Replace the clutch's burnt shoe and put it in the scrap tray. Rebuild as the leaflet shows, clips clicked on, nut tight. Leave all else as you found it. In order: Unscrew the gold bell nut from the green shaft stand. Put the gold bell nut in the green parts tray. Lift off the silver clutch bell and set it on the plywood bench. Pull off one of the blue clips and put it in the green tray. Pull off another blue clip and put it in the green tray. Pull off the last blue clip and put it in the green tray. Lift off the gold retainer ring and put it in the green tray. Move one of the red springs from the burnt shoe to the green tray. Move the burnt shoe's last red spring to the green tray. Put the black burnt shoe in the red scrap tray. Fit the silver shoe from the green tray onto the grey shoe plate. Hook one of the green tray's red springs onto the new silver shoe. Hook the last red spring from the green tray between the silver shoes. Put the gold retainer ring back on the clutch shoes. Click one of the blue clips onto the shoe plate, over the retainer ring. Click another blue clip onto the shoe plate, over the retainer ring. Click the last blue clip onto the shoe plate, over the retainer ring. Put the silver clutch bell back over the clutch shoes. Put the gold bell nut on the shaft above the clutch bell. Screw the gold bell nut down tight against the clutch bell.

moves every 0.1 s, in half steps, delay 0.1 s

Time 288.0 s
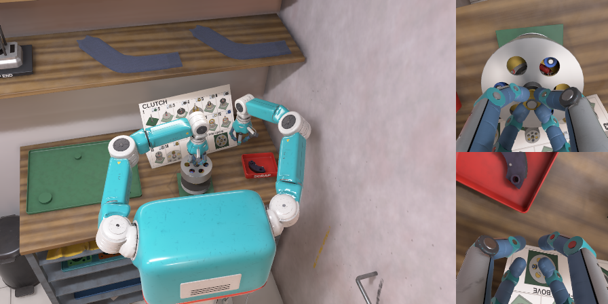C549 R547859578500600500401500513024t500481623i519500623m500519623r481500623e587779523 L500843532500600500436500423012t500512623i513500622m500487623r487500622e436797498

L501496498500492500500t500501500i501500500m500499500r499500500
L501496498500484500500t500502500i502500500m500498500r498500500
L501496498500472500500t500503500i503500500m500497500r497500500
L501498498500450500500t500504500i504500500m500496500r496500500
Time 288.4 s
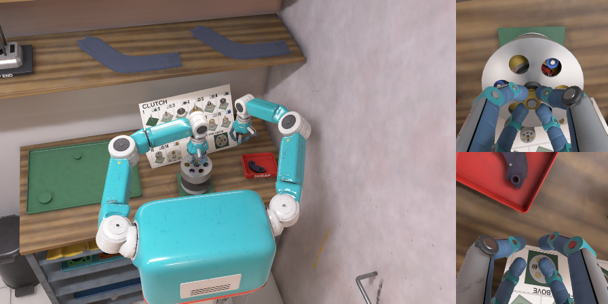C549 R547859578500600500401500514024t500481623i519500623m500519623r481500623e587779523 L500842532500600500444500417017t500515623i515500623m500485623r485500623e436797498

L501498498500428500500t500505500i504500500m500495500r495500500e500504500
L499498497500408500500
L499498497500392500500t500502500i502500500
L499496497502386501500
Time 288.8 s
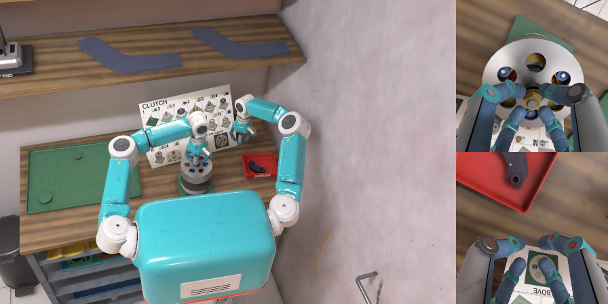C549 R547859578500600500401500513024t500481623i519500623m500519623r481500623e587779523 L500842532500600500499500400026t500520623i519500623m500481623r480500623e437797498

L501496498500382500500
L501496498500382500500i501500500e500508500
L498498499500384500500
L499498497500384500500
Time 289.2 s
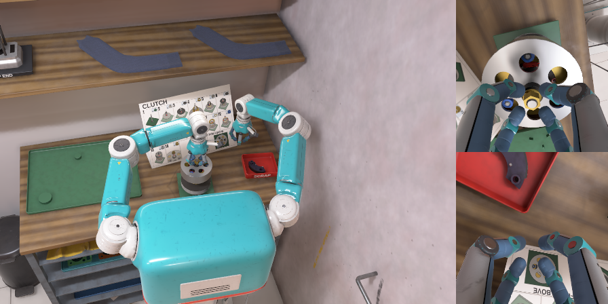C549 R547859578500600500401500513024t500481623i519500623m500519623r481500623e587779523 L500842532500600500576500435027t500520623i520500623m500480623r480500623e437797498

L501496498500382500500
L501498498500384500500
L501498498500382500500
L499496497502382501500
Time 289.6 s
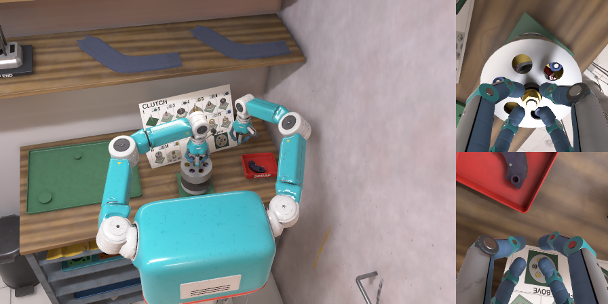C549 R547858578500600500401500514024t500481623i519500623m500519623r481500623e587779523 L500843532500600500599500516027t500520623i520500623m500480623r480500623e437797498

L499496497502384501500
L501496498500384500500
L501498498500384500500
Re502500501 L501498498500382500500e502504501
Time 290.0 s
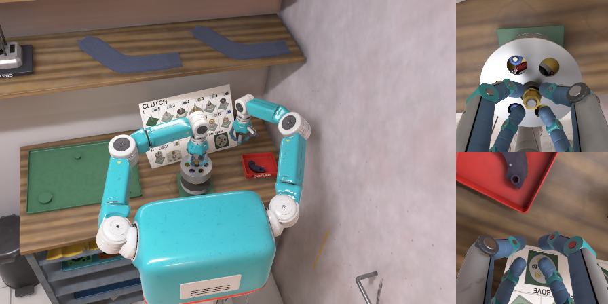C549 R547859578500600500401500514024t500481623i519500623m500519623r481500623e587779523 L500842532500600500551500586027t500520623i520500623m500480623r480500623e437796498

L499498497500382500500
L499498497500384500500
L499498497500384500500
L500496500500384500500
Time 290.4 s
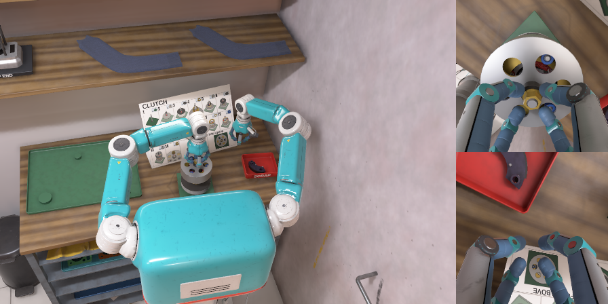C549 R547859578500600500401500514024t500481623i519500623m500519623r481500623e587779523 L500843532500600500467500594027t500520623i520500623m500480623r480500623e436797498

L500496500500382500500
L501496498500384500500
L501498498500392500500
L501498498500432500500
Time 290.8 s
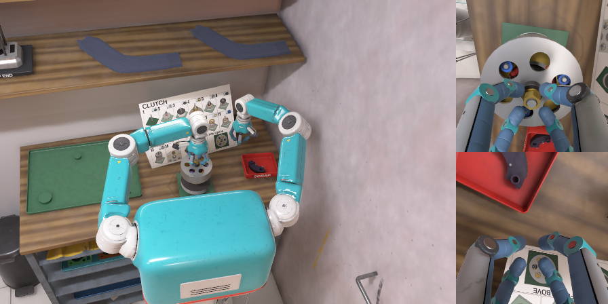C549 R547859578500600500401500513024t500481623i519500623m500519623r481500623e587779523 L500842532500600500407500536027t500520623i520500623m500480623r480500623e436795498

L499496497500474500500
hold
hold
L501498498t500496500i497500500m500504500r503500500
Lt500495500i496500500m500505500r504500500
